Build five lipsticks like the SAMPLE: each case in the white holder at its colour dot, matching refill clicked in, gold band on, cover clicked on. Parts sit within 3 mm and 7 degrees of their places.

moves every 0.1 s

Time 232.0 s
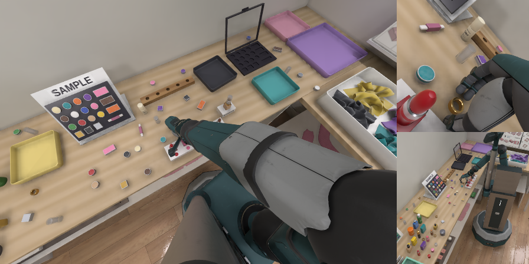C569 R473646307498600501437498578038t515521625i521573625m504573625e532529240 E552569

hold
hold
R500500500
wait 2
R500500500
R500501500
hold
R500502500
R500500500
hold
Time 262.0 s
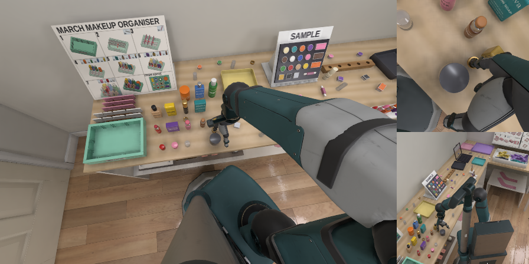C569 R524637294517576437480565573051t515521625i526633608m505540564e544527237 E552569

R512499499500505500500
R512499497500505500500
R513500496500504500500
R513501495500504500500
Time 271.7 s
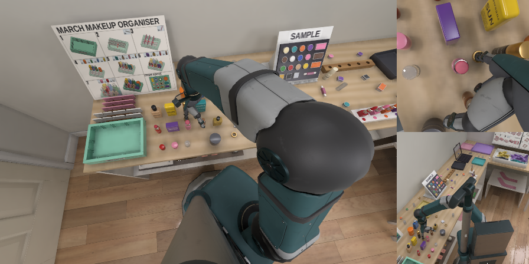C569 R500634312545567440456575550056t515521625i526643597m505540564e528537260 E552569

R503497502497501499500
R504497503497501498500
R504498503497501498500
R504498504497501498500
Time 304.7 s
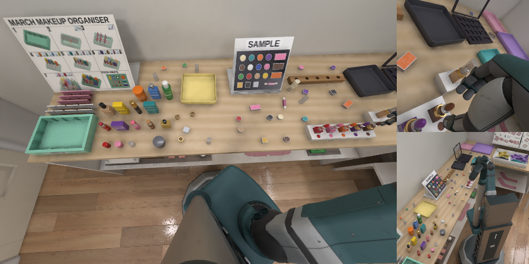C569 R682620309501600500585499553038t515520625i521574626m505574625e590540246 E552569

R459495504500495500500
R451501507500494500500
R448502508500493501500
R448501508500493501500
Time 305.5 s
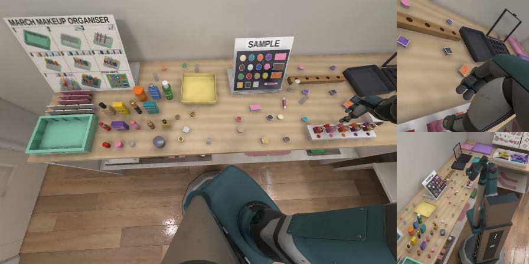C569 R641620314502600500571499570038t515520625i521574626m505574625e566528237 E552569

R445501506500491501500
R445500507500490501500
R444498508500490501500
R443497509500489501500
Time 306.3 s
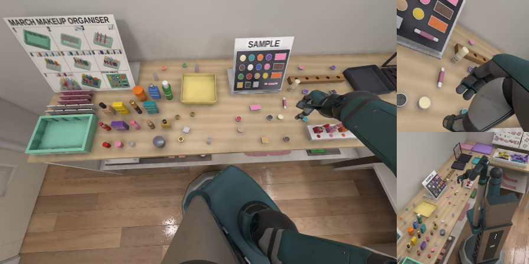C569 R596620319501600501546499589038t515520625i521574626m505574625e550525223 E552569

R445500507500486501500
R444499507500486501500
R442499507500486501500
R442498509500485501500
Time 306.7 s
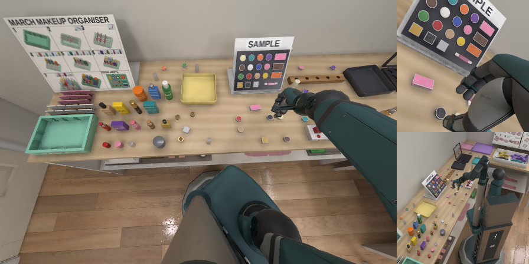C569 R574619321501600501527499596038t515520625i521574626m505574625e547525218 E552569

R443499510500485501500
R442499511500485501500
R441500510500485501500
R440500510500485501500
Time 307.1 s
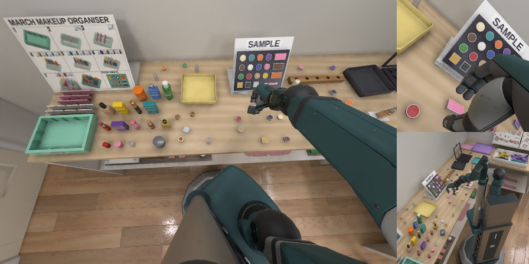C569 R552619325501600501506499600038t515520625i521574626m505574625e548525217 E552569

R441500509500485501500
R442499508500486501500
R443499506500486501500
R442501505500486501500
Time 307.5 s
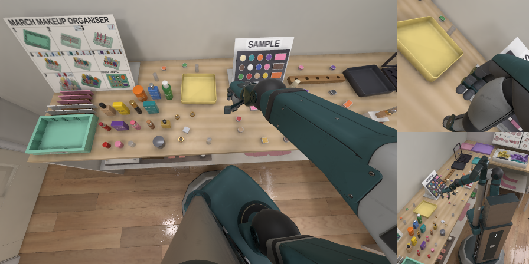C569 R530619328501600501485499599038t515520625i521574626m505574625e548525222 E552569

R442502505500486501500
R442502505500487501500
R443501504500488501500
R444504503500488501500
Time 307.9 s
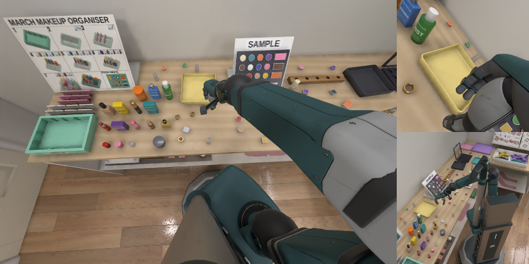C569 R508620330500600501467499594038t515520625i521574626m505574625e546525229 E552569

R448510503500489501500
R457520502500492501500
R469527500500494501500
R481530499
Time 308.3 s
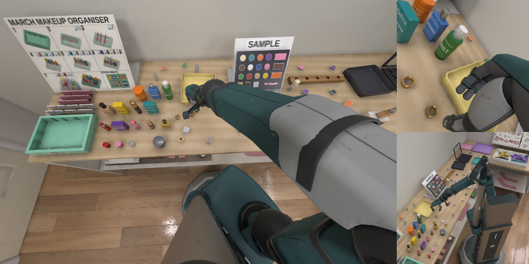C569 R493629330500600501457500590038t515520625i521574626m505574625e540527238 E552569

R491529500
R497527500
R498523500
R499517499
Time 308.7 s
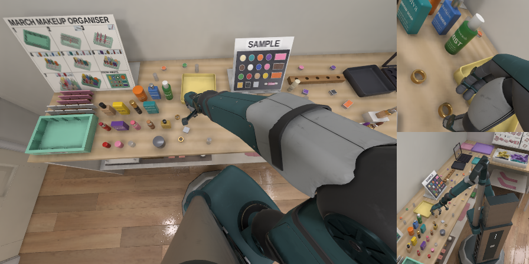C569 R491639331500600500457499590038t515520625i521574626m505574625e536529245 E552569

R499513499
R499509500
R499505500
hold
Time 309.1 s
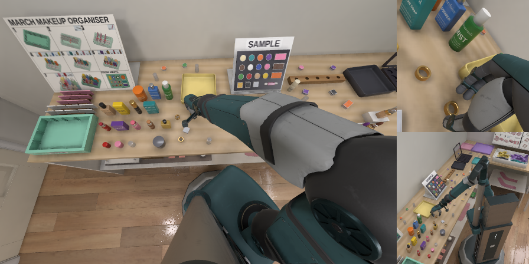C569 R491643331499600501457499590038t515520625i521574626m505574625e535530248 E552569

R500500500
hold
hold
hold
R501501500
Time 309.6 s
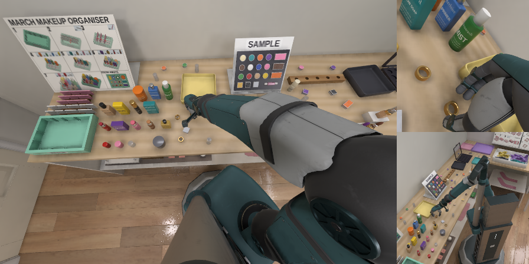C569 R491643331499600501457499590038t515520625i521574626m505574625e535530248 E552569

R501503501
R501504502
R501505502
R501505501
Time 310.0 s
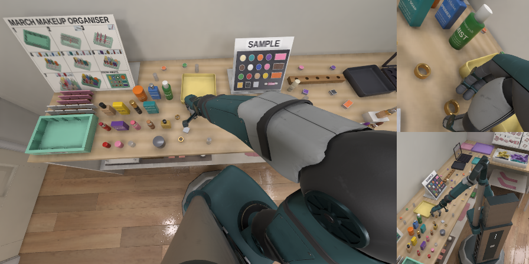C569 R491645331500600501457499590038t515520625i521574626m505574625e535531249 E552569

R501504500
R501504500
R501504500
R500503500
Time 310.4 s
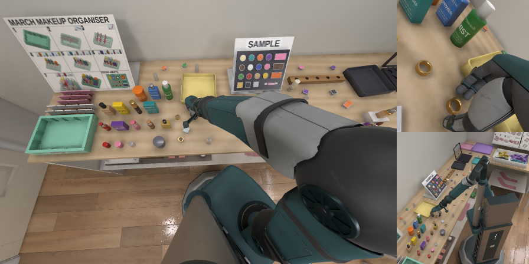C569 R491646331500600501457499590038t515520625i521574626m505574625e534531250 E552569

R500502500
R500502500
R500502500
hold
R500500500
Rt500500499
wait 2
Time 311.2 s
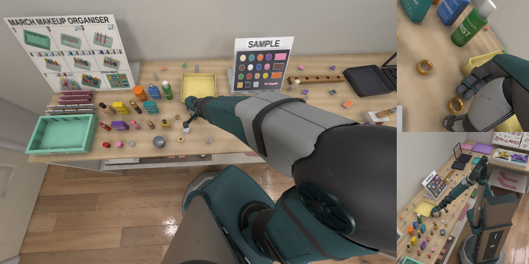C569 R491647332500600501457499590038t515520624i521574626m505574625e534532251 E552569

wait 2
Rt500504501i500493500m500495500
hold
Ri500493500m500495500
Rt500506500i500493500m500495500
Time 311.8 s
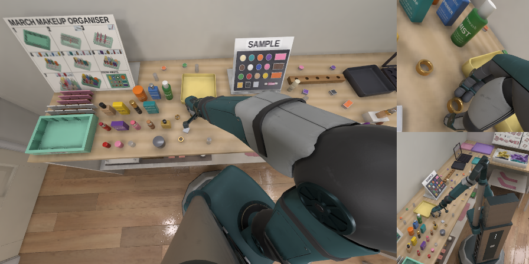C569 R491647332500600501457499590029t515524625i521566626m505568625e534532251 E552569

Rt500506500i500493500m500495500
Rt500507500i500493500m500495500
Rt500506500i500493500m500495500
Rt500501499i500498499m500495500
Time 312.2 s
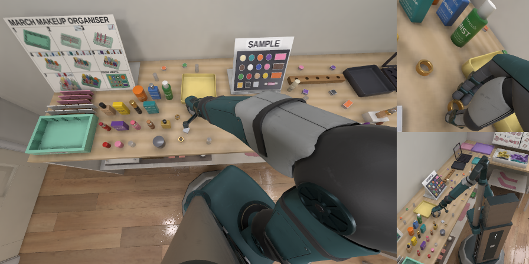C569 R491647332500600501457499590018t515528625i521560627m505562626e534532251 E552569

Rt500501499m500495500
Rt500507498i500494498m500499499
Rt501514497i500490498m500499499
Rt501517496i499489497m500498498
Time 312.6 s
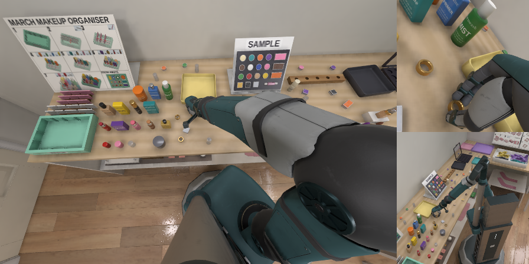C569 R491647332500600501457499590016t515529625i522559626m505561626e534532251 E552569

Rm500496498
R500499500i499489496
R500497500
R500493499t503516496
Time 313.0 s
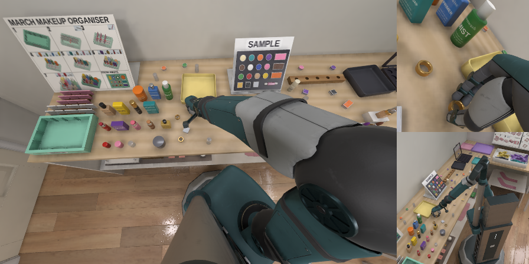C569 R491646332500600501457499590016t514529625i522558626m504561625e534531250 E552569

R501488499
R501483499t503517495i499489496
R500480500
R500477500i499488496m500495498
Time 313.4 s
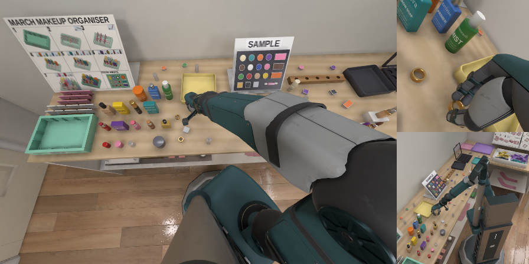C569 R491639331500600501457499590015t514530625i522559626m504561625e536530246 E552569

R501474500t503517495
R504471499500501500500
R509468498500502500500t503517495i498487495
R518469498500504500500t503518495
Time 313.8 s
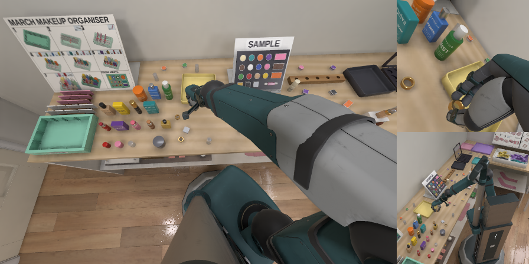C569 R494626331499600501459499591015t515530625i522559626m504561625e540527239 E552569

R530473497499506500500i498486495
R541482496499509500500
R549491495500510500500t504519494
R552497496500511499500
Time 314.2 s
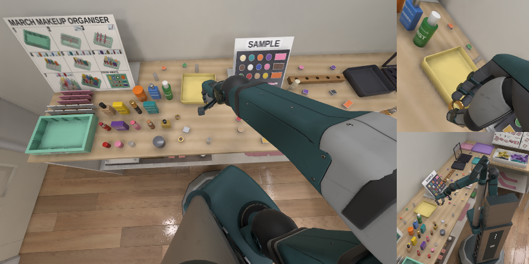C569 R511620329499600501471499596015t515530625i522559626m504561625e546525229 E552569

R553500496499512499500
R555501496499513500500
R556501495500514500500
R557501494500514499500
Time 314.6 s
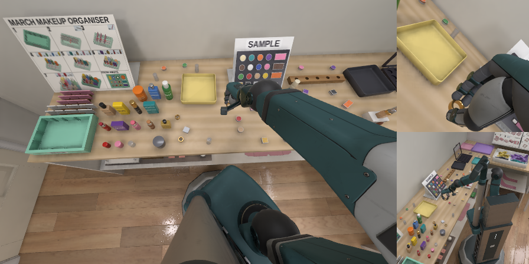C569 R532620327499600501490499599014t515530625i522559626m504561625e548525222 E552569

R557503493500514499500
R557502493500514499500
R557500493500514499500
R558499493500515499500
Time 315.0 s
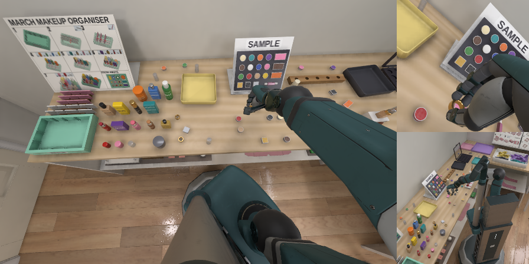C569 R553620324499600501510499600014t515530625i522559626m504561625e548525218 E552569

R560499492500515499500
R560499492500515499500
R558500493500515499500
R557501493500514499500
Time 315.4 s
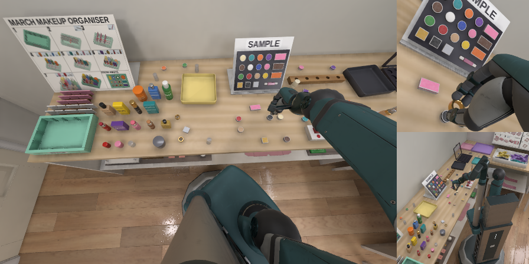C569 R576620321500600501531499595014t515530625i522559626m504561625e548525218 E552569

R558501492499514499500
R558501491499514499500
R557501491500514499500
R556501490500513499500
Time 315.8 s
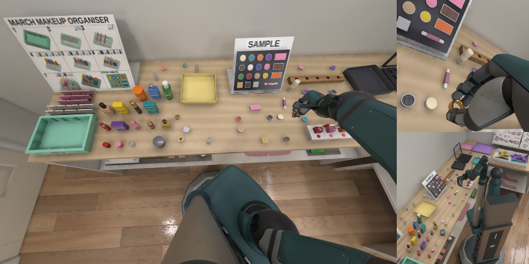C569 R598620318500600501549500587014t515531625i522559626m504561625e549525222 E552569

R556500491500513499500t503518495i498485494
R556500491500512499500
R556501491500512499500
R556501490500511499500
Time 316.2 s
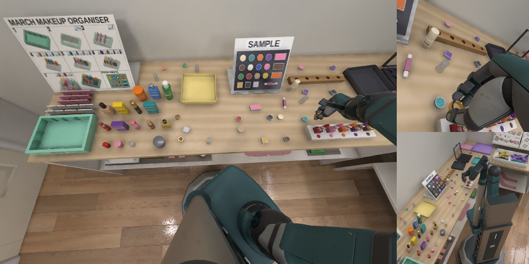C569 R619620315500600501563500578014t515530625i521559626m504560625e555525228 E552569

R556501491500511499500
R554501492500510499500
R551501493500509499500
R547501494500507499500
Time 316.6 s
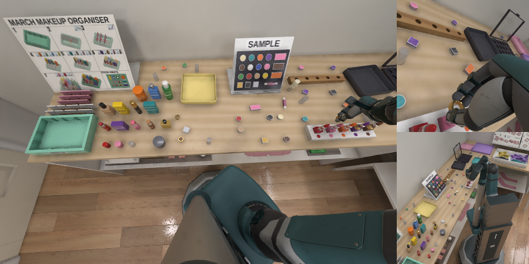C569 R640620312500600500573500568014t515530625i521559626m504560625e563527235 E552569

R541501494500506499500
R537501494500506499500
R533501494500505499500
R528503495500504499500
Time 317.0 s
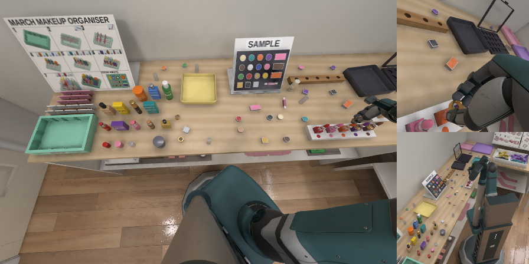C569 R653620311500600500578500563014t515530625i521559626m504560625e571530239 E552569

R521505497500503500500
R514507498
R507509499
R502509499
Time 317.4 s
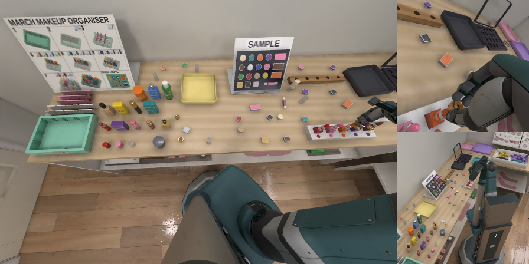C569 R659624310500600500579500561014t515530625i521559626m504560625e575532241 E552569

R500506499
R501503499
hold
R500500500
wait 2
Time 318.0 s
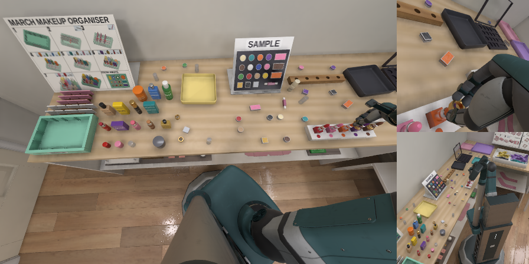C569 R659625310500600500579500561014t515530625i521559626m504560625e576532242 E552569

hold
R500500500501501500500
hold
R500501499501501500500
R499501499501502501500
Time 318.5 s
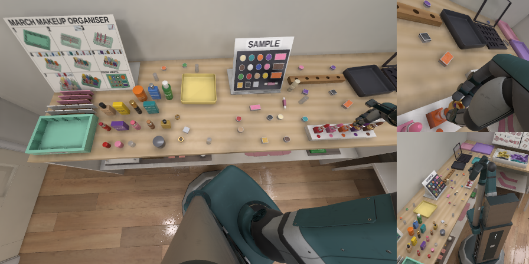C569 R659625310500600501580499560014t515530625i521559626m504560625e576532241 E552569

R499502499501502501500
R500502500501502501500
R500503500501502501500
R500504500501502501500
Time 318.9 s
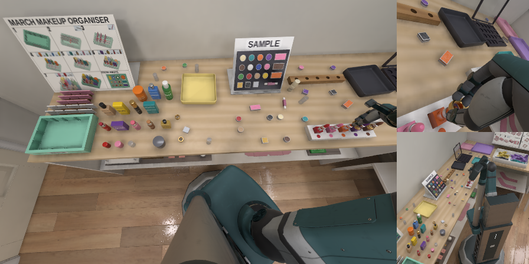C569 R659626310499600503582499557014t515530625i521559626m504560625e576532241 E552569

R500505500
R500505499501501500500
R500505499
R500505500
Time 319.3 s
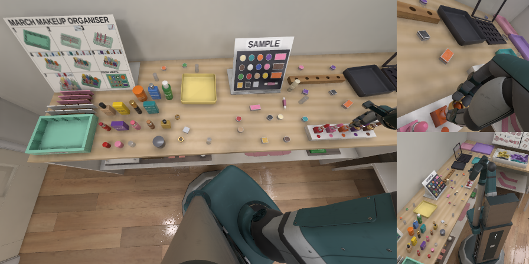C569 R659628310499600504583499556014t515530625i521559626m504560625e577532242 E552569

R500504500
R500503500
hold
hold
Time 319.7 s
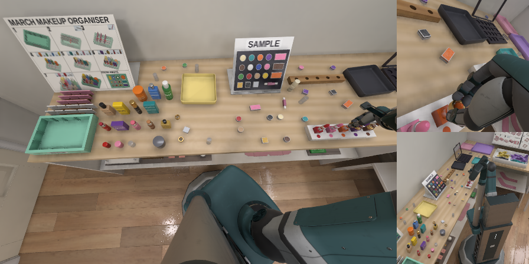C569 R659629310499600504583499556014t515530625i521559626m504560625e577533242 E552569

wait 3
R500501501
R500502501
R500503500
R500504500
